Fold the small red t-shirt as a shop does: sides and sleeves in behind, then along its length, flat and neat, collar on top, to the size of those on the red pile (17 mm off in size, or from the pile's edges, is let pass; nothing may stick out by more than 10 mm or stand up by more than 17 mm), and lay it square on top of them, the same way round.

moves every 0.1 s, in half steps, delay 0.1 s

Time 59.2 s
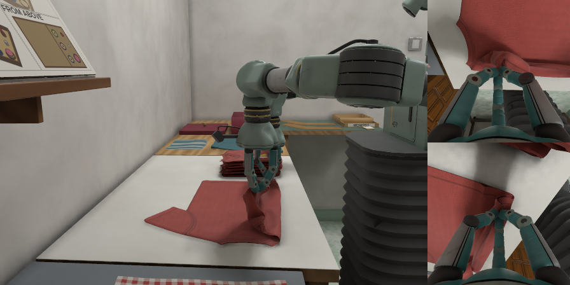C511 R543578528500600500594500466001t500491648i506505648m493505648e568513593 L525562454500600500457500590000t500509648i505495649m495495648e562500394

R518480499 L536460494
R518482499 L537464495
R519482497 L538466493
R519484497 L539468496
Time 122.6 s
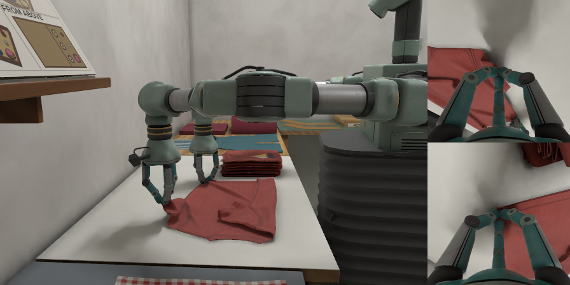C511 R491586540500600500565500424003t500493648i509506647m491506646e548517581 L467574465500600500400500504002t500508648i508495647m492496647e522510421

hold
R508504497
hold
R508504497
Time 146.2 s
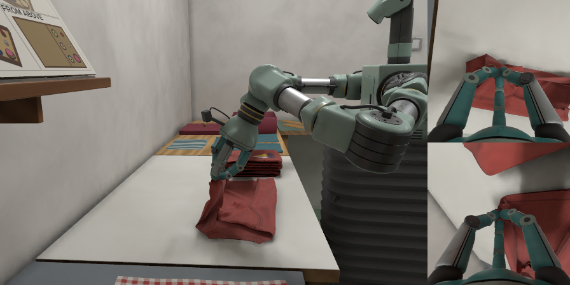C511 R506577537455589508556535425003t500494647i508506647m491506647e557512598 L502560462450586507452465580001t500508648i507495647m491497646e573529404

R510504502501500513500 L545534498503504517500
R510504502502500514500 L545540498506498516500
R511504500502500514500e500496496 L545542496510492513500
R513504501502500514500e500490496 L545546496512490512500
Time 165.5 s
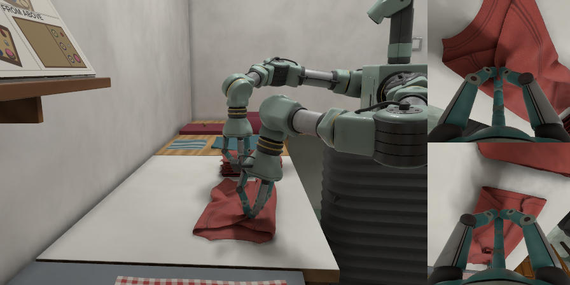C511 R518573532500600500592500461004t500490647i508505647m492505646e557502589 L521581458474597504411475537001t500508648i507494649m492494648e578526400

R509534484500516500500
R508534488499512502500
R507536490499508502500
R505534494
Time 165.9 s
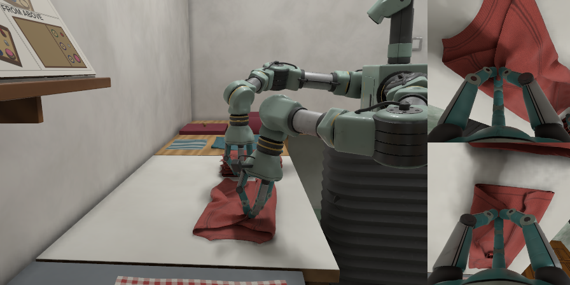C511 R519578529500600500588500453004t500490647i508505647m492505646e557505588 L521581458474597504411475537001t500508648i507494649m492494648e579526400

R506532496
R504526500500500500500
R504518502500496500500
R500508504500492500500
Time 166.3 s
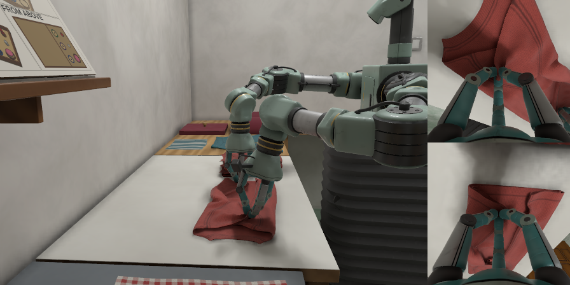C511 R520583528500600500588500452004t500490647i508505647m492505646e556508587 L521581458474597504411475537001t500508648i507494649m492494648e578526400

R499502508500488500500
R497498512500486500500
R497498516500482500500
R496496518500480500500
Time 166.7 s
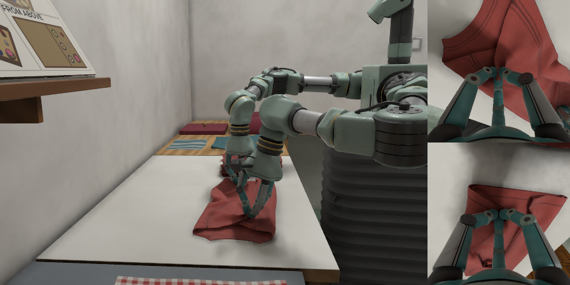C511 R519585529500600500590500456004t500490647i508505647m492505646e556509587 L521581458474597504411475537001t500508648i507494649m492494648e578526400

R496498520500478500500
R496496520500476500500
R494498519500474500500
R494496519499474502500
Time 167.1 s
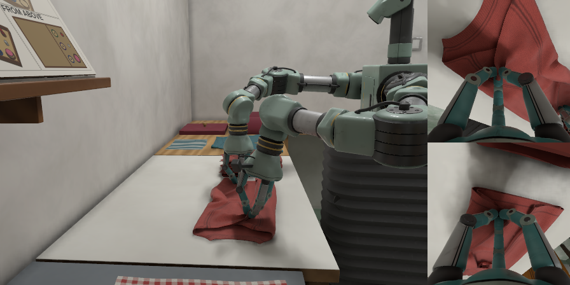C511 R518585531500600500594500466004t500490647i508505646m492505646e556509589 L521581458474597504411475537001t500508648i507494649m492494648e579526400

R494498519499474502500
R494496519499474502500
R496498520500474500500
R496496518500476500500
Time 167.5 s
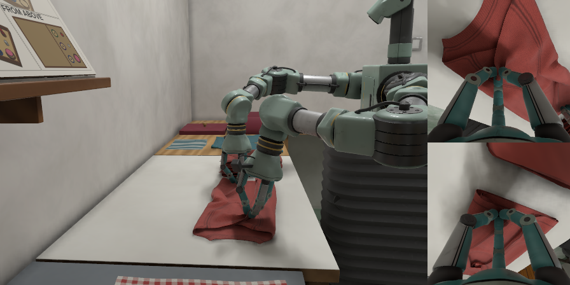C511 R517585534500600499598500480004t500490647i508505646m492505646e556508591 L521581458474597504411475537001t500508648i507494649m492494648e578526400

R497498516500478500500
R495496515500480500500
R496498514500484500500
R497496512500486500500
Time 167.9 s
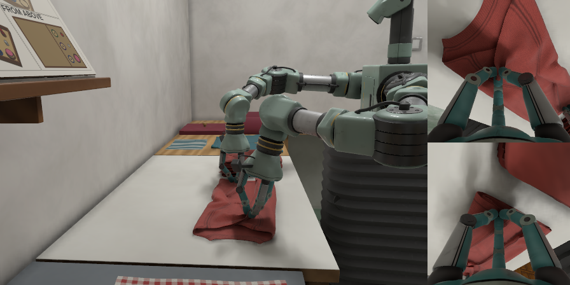C511 R516585537500600499600500493004t500490647i508505646m492505646e556508593 L521581458474597504411475537001t500508648i507494649m492494648e579526400

R500488509
R502476505
R502462505
R505454504500502500500
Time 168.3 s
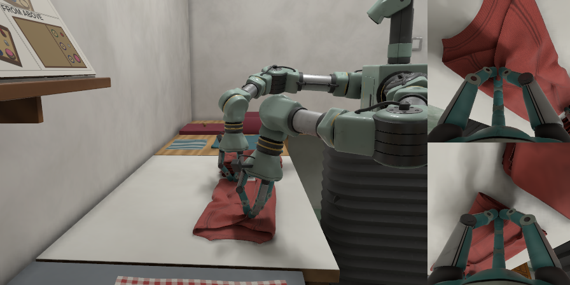C511 R515583538500600500600500498004t500490647i508505646m492505646e557506593 L521581458474597504411475537001t500508648i507495649m492494648e579526400

R504450506500510500500
R508446508500518500500
R509448509500522500500
R511450509500524500500
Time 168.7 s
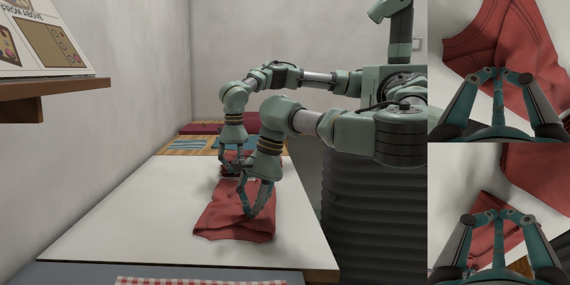C511 R515577538500600500600500494004t500490647i508505646m492505646e557503594 L521581458474597504411475537001t500507648i507495649m492494648e579526400

R515456511500524500500
R517462512500524500500
R515468511500520500500
R516474509500516500500
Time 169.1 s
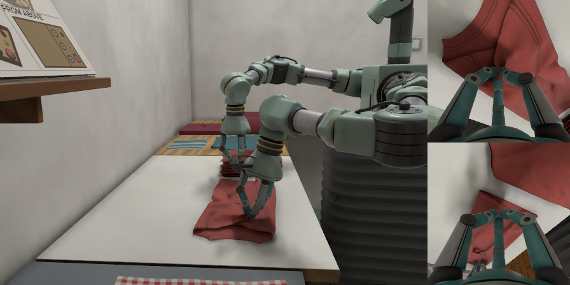C511 R517569540500600500598500480004t500490647i508505646m492505646e559497597 L521581458474597504411475537001t500507648i507495649m492494648e579526400

R510482507500512500500
hold
hold
hold
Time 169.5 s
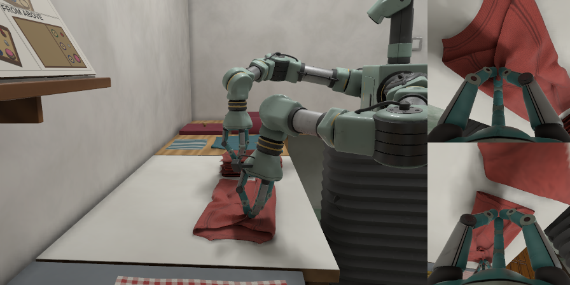C511 R518567541500600500597500474004t500490647i508505646m492505646e559496598 L521581458474597504411475537001t500507648i507495649m492494648e579526400

hold
R504498502
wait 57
R499502497 L502498501
R497508492 L502500501t500482488i476515480m522515481
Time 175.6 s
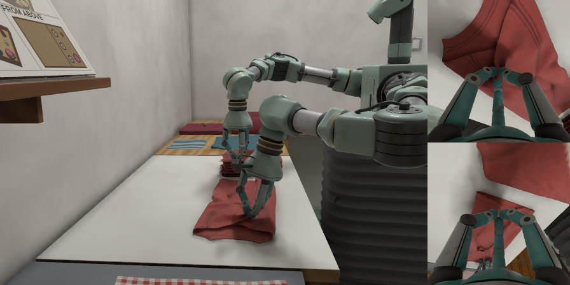C511 R518567541500600500597500474004t500490647i508505646m492505646e559496598 L521581458474597504411475537001t500507648i507495649m492494648e579526400

R495518487 L504502502t500498495i494505492m506505492
R494524484 L504504502t500510498i508497497m493498497
R492528483500498500500 L506504501t500513500i511495499m490496499
R490532483 Lt500513501i512494500m489495501
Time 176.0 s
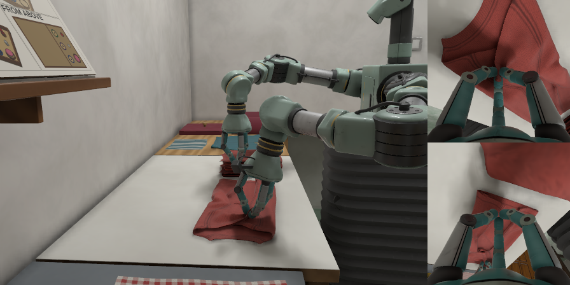C511 R517571538500600500597500474004t500490647i508505646m492505646e558499595 L521582458474597504411475537012t500515646i512493646m488493645e579526400

R492536483 L506500501t500506501i507496501m494497501
R494538484 L508498501t500501500i502499500
R497540488 L508496501m501500500
R497540492 L509494500t500499500
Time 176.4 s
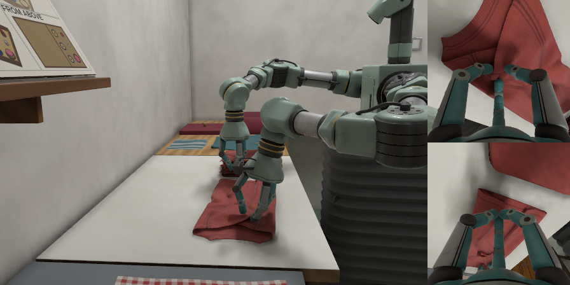C511 R516577536500600500597500475004t500490647i508505646m492505646e557503592 L522582458474597504411475537026t500521646i518490646m482490646e579526399

R498538495 L513494501t500499500
R500536496 L515494500
R501530498 L522494501
R503524499 L522494499
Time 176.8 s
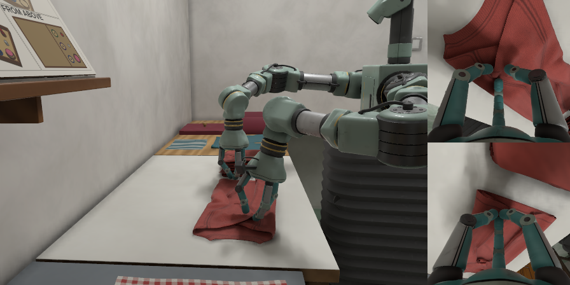C511 R515583535500600500597500475004t500490647i508505646m492505646e556507590 L524582458474597504411475537024t500520646i518490646m483490646e580526399

R503516503500498500500 L524492500
R502508505500496500500 L524490500
R502500510500494500500 L524486500500500496500
R501498512500494500500 L525484498499500493500
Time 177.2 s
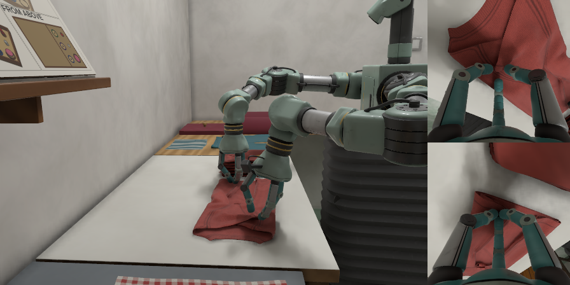C511 R515585535500600500597500476004t500490647i508505646m492505646e556509590 L527581457475597504410475537024t500520646i518490646m483490646e582525397

R502498514500492500500 L523478497499500488500
R502498516500490500500 L521474496497500488500
R502498516500490500500 L519470496498500486500
R502496516499490502500 L517466497496500485500
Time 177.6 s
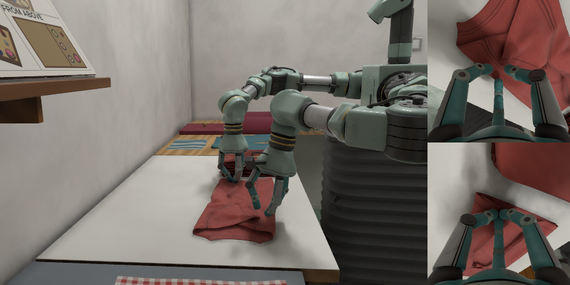C511 R515585537501600500598499480004t500490647i508505646m492505646e556509591 L530578457480598503409480537024t500520646i518490646m483490646e582524397

R502496514499492502500 L513464495498500486500
L509464495498502486500
R503488508500496500500 L503466493499502488500
R503480503 L502466490498502490500
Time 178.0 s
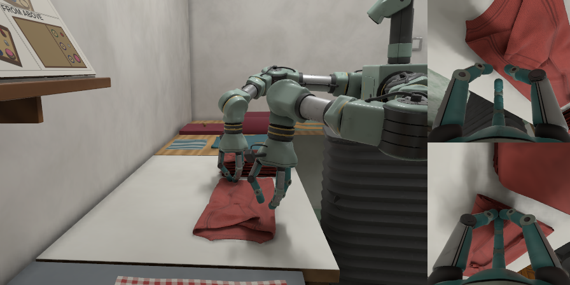C511 R515585539500600500599500484004t500490647i508505646m492505646e557508594 L532573456488599502408488538024t500520646i518490646m483490646e580522398

R503468503 L499468487497502492500
R505462502 L498466486499502493500
R508458501500502500500 L494468484499502493500
R511458500 L492468483499502493500
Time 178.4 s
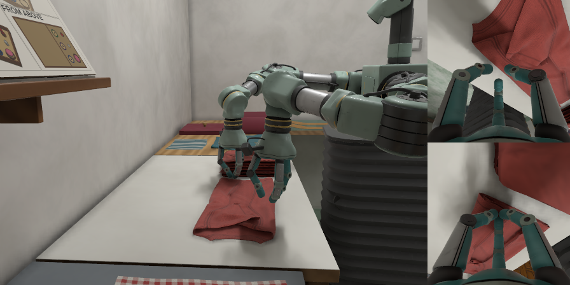C511 R515581539500600500599500485004t500490647i508505646m492505646e557506594 L531569454492600501408492539024t500520646i518490646m483490646e580521399

R516456503500506500500 L491470481
R523456503500506500500 L489472480498504495500
R532456506500508500500 L487472479498504495500
R541458507500508500500 L486474478498504495500
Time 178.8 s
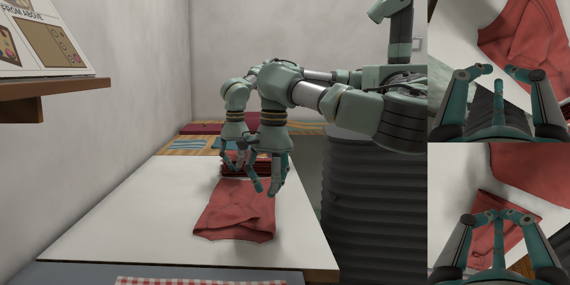C511 R518574539500600500598500482004t500490647i508505646m492505646e558500596 L530564450495600501409495540024t500520646i518490646m483490646e579519399

R549464509500508500500 L486474478498502495500
R553466508500508500500 L485476480
R554472507500508500500 L485478480500502496500
R554476507 L484480482
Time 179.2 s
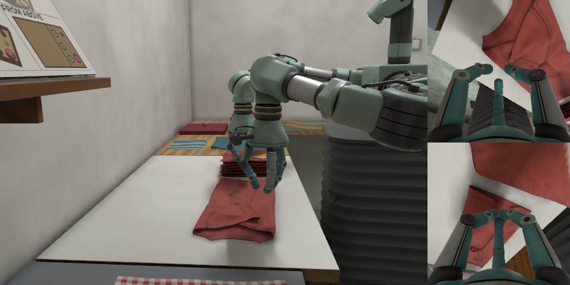C511 R524569540500600500598500478004t500490647i508505646m492505646e559497600 L527561447498600500409498541024t500520646i518490646m483490646e578519399

R550482507500506500500 L483482484500502496500
R545486507 L487484485
R531490505 L491488491
L495494496498500499500
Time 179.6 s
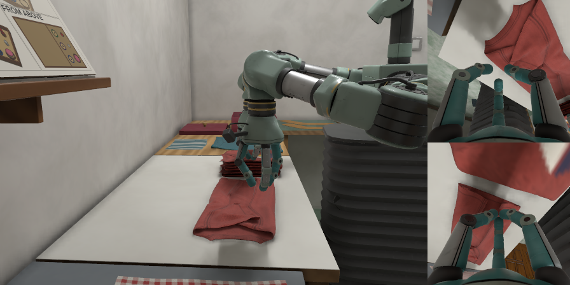C511 R531567541500600500597500475004t500490647i508505646m492505646e561494604 L525559444500600501409500542024t500520646i518490646m483490646e577518400

L500496500
hold
R504498502
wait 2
R505498504 L502496505 B500501500
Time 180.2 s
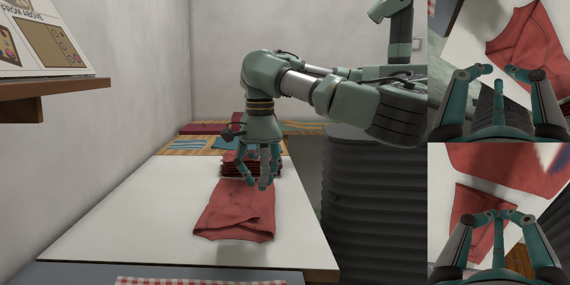C511 R532566541500600500597500475004t500490647i508505646m492505646e561493604 L524559444500600500409500542024t500520646i518490646m483490646e576517400

R505498509 L502496510 B500502501
R506498516500502500500 L502496514 B501504502
R508498521 L504498521500502500500 B501507504
R509496528 L503498528 B501509505
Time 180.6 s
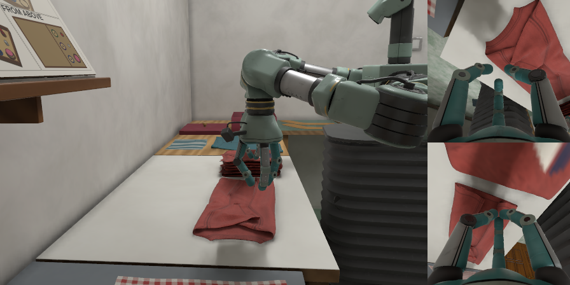C511 R532566541500600500597500475004t500490647i508505646m492505646e561493604 L524559444500600500409500542024t500520646i518490646m483490646e576517400

R511498534500502500500 L504498535 B501510505
R515496540500504500500 L504496539500502500500 B502512506
R516498547 L505496548500504500500 B502513506
R517498551500504500500 L505496553 B502515507
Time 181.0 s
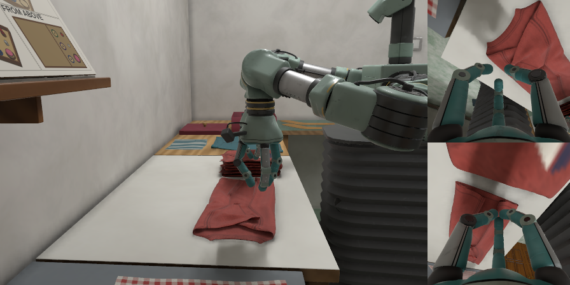C511 R532566540500600500597500475004t500490647i508505646m492505646e559493604 L524559443500600500409500541024t500520646i518490646m483490646e573518396

R518498552500504500500 L506498555500504500500 B502515508
R520496557500504500500 L507496558500504500500 B502517509
R520496559500504500500 L506498560500504500500 B502517509
R521498562500504500500 L505496563500504500500 B502518508
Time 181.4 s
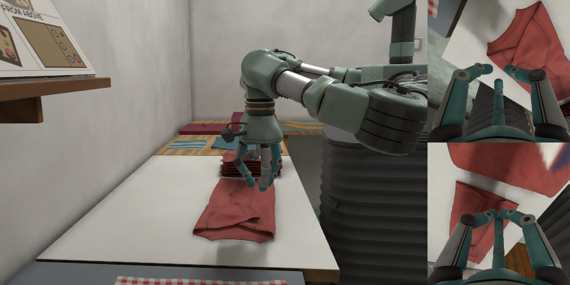C511 R532566540500600500597500475004t500490647i508505646m492505646e558493604 L524559443500600500409500541024t500520646i518490646m483490646e570518393

R522498563500504500500 L506498564500504500500 B502518509
R522498564500504500500 L506498564500504500500 B502518509
R521498562500504500500 L506498564500504500500 B502517509
R521498562500504500500 L505496562500504500500 B502517508
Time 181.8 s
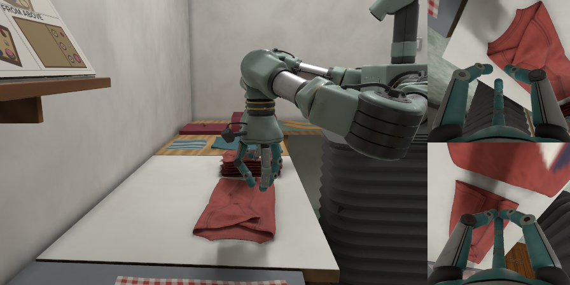C511 R532566540500600500597500475004t500490647i508505646m492505646e558492604 L524559442500600500409501541024t500520646i518490646m483490646e565519389

R520498559500504500500 L505496562500504500500 B502516508
R519498556500504500500 L505496557500506500500 B502515508
R517498551500504500500 L507498553 B502514507
R516498549 L507498549500504500500 B502513506
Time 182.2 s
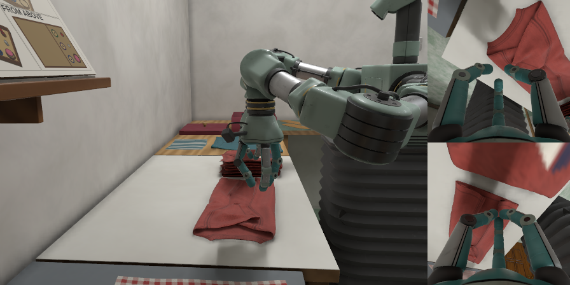C511 R532566540500600500597500476004t500490647i508505646m492505646e558492604 L524559443500600500409501541024t500520646i518490646m483490646e558520385

R514498543500504500500 L505498544 B502511506
R514498537 L505498537 B501510505
R512498532 L505496533500502500500 B501508504
R511498525 L504496526 B501506503
